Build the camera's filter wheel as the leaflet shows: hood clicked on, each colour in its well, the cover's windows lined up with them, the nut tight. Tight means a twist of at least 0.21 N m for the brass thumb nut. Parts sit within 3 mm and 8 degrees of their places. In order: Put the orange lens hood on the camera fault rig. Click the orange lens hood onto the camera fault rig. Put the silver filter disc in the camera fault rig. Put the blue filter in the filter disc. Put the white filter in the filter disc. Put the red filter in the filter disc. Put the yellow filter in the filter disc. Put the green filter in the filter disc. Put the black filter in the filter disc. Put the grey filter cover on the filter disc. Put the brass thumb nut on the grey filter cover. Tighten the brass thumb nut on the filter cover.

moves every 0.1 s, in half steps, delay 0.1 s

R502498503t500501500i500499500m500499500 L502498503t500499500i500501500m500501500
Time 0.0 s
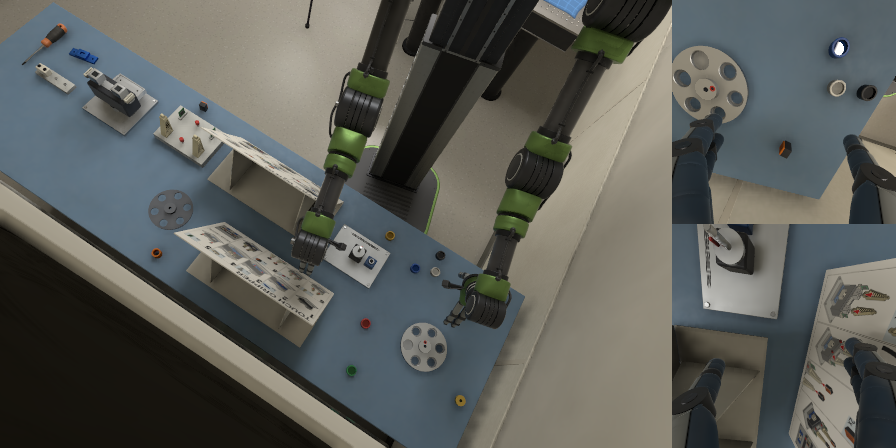C569 R519801339500600500468500405126t500425646i512574647m488574647e539715400 L623801304500600500532500595126t500575645i512426647m488426647e644715364

R516504501497500502500t500509500i500491500m500491500 L502494496498506504500t500491500i500509500m500509500
R538514498492500503500t500512500i500488500m500488500 L502488486494518509500t500488500i500512500m500512500
R571526497487500506500t500511499i500489499m500489499 L505480472489534515500t500489500i500511500m500511500
R602536500483500507500t500510499i500490499m500490499 L510470462484548519500t500489500i500511500m500511500
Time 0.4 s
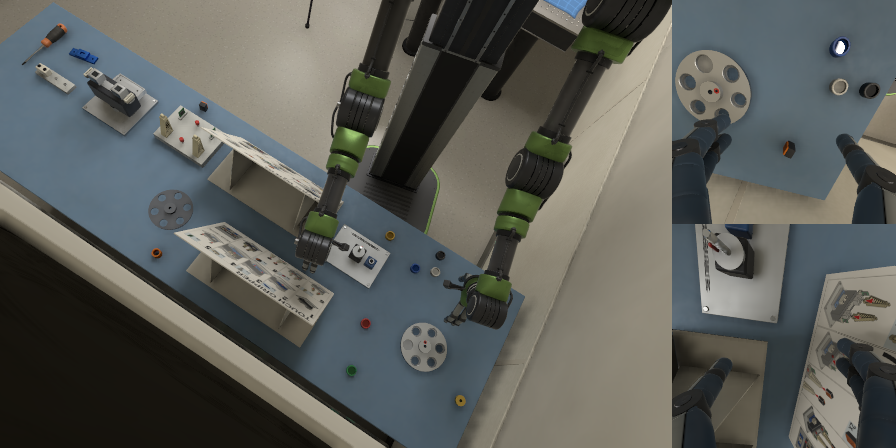C569 R521802339499600499468499405115t500433646i512565647m488565647e541716401 L623801303498600499535501594116t500567646i512434647m488434647e644715365

R624540506480500509500t500511500i500489500m500489500 L515458458482560520500t500489500i500511500m500511500
R636538517479500508500t500512500i500488500m500488500 L517448459482566520500t500489500i500511500m500511500
R637532529477502506500t500512500i500488500m500488500 L521442464483570517500t500489500i500511500m500511500
R637526539477502502500t500512500i500488500m500488500 L524438468485570513500t500489500i500511500m500511500
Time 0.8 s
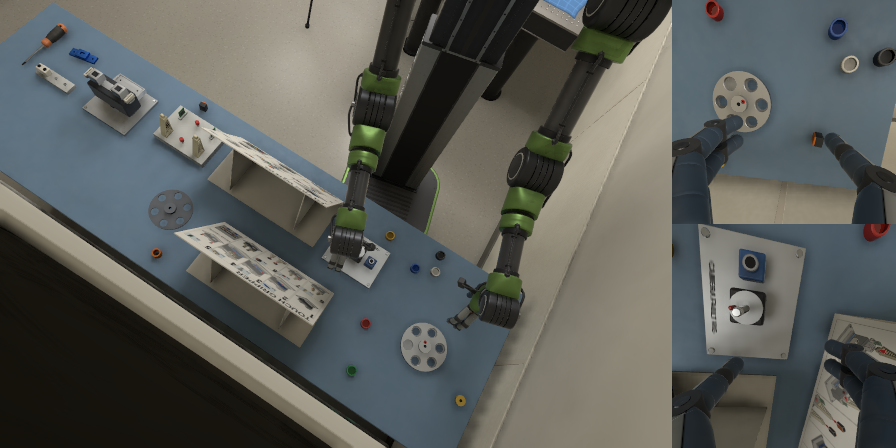C569 R541809339494599488468486406084t500449645i512550647m488550647e551726410 L625794295484598492564516575086t500552646i512449647m488449647e647718367

R633518551477502499500t500512500i500488500m500488500 L526432474484572509500t500489500i500511500m500511500
R629512563479502498500t500512500i500488500m500488500 L530426479485574503500t500489500i500511500m500511500
R625502574479502495500t500512500i500488500m500488500 L536420485486574498500t500489500i500512500m500512500
R617494584479504495500t500504500i500497500m500497500 L540416491488574494500t500496500i500503500m500503500
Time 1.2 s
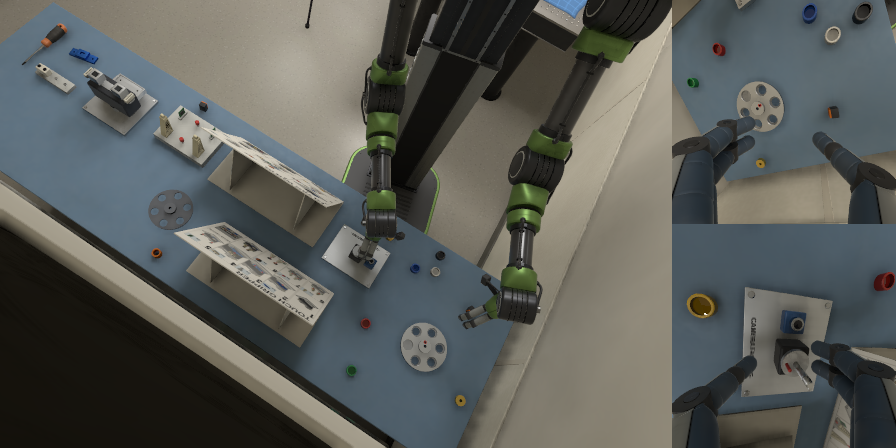C569 R563812347493597476467475409055t500463646i512536647m488536647e560735427 L629783290476597492587525542059t500539646i512462647m488462647e650722371

R606488597480510492500t500515497i500488498m500488498 L547412497490572490500t500490498i500508499m500508499
R591482610480520489500t500504499i500497499m500497499 L552408501493572483500t500495500i500505500m500505500
R568480618485536486500t500515496i500488498m500488498 L558406506494570477500t500490498i500508499m500508499
R540478621489552484500t500496501i500501501m500501501 L563402510494568475500t500479494i500517496m500517496
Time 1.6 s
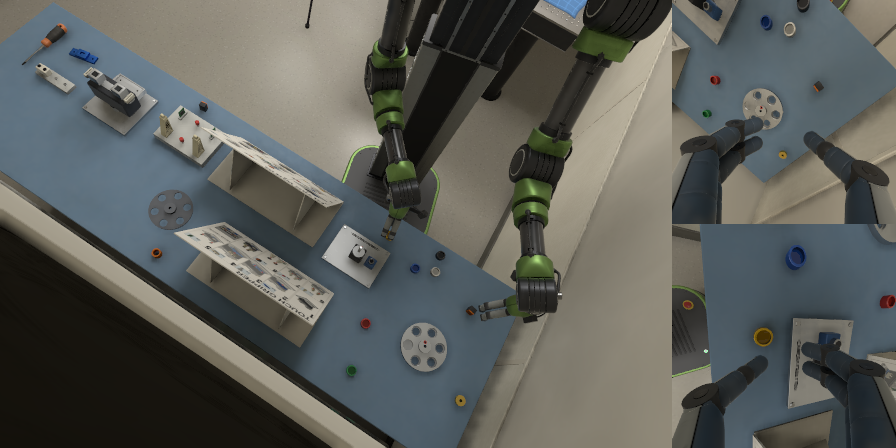C569 R579811360494594466462467414036t500474644i512527646m488527646e562741448 L636771289478597496597522507044t500530645i512470647m488470647e652724374

R513480613495564482500t500495502 L562404513496562473500t500501500i500501500m500501500
R492486601499572481500i500505501m500505501 L558414513498554472500i500496501m500496501
R480490587506574481500 L548430513500542476500
R474496574509576482500 L535448512501528480500
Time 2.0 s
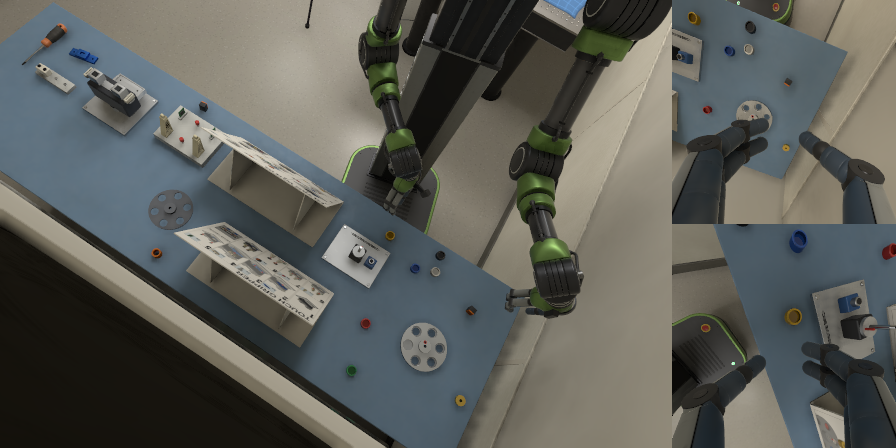C569 R582807380490593465430469436040t500471645i512528646m488528646e559741471 L648754291493600499594507468036t500527645i512474646m488474646e653726376

R470500565512576482500 L523466508501518487500
R469504561512576482500
R470504555515574482500
R473506553516574481500
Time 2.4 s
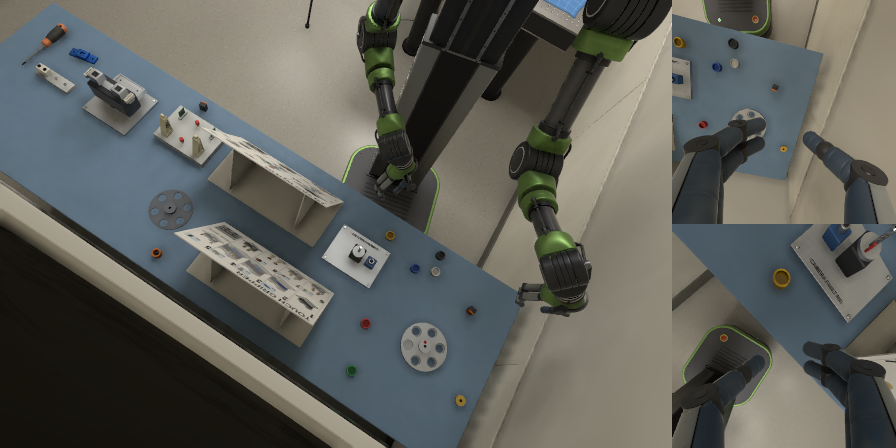C569 R578807391487596476406481471041t500471646i512529646m488529646e558740483 L651748291500600500591500458040t500529645i512472646m488472646e653726376

R475506549518574480500
R479508546517572479500
R483508541515568480500
R488506535515562482500
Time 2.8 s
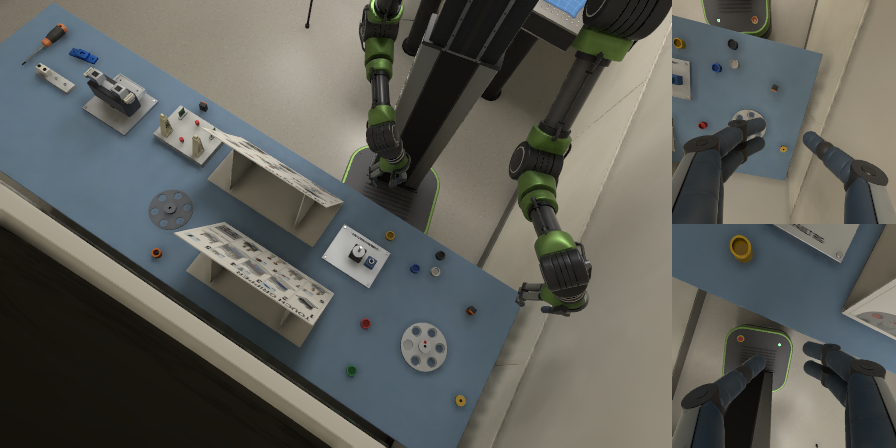C569 R574809399492599491401493510041t500471646i512529646m488529646e560738490 L651748292500600500591500458040t500529645i512472646m488472646e653726377

R492504527511550485500
R495502521509538489500
R498502514507524493500
hold
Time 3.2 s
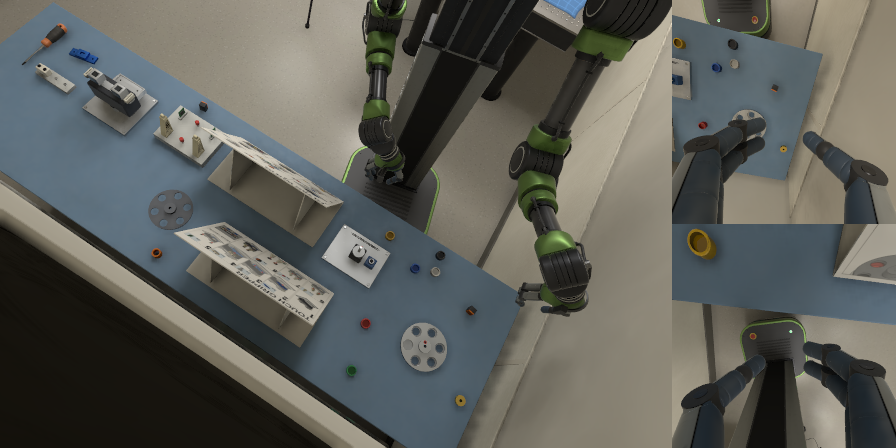C569 R572809403499600499407499537041t500471646i512529646m488529646e563736495 L651748292500600500591500458040t500529645i512472646m488472646e653726377

hold
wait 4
R501498504 L501496504
hold
hold
